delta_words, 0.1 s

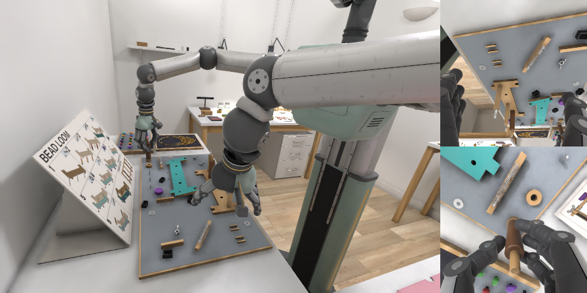R -292 373 873, 1 100 0, -53 0 -85, 21, tips 0 -19 145, 23 11 147, 0 19 147, -23 7 147. L 42 308 422, -4 91 41, -100 0 -8, 126, tips 0 76 145, 23 -74 147, 0 -74 147, -23 -74 147. Camera 456, 3 37 93, 100 -9 0

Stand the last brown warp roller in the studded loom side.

R right 0t500500500i500494500m500500500r500498500 L right 0
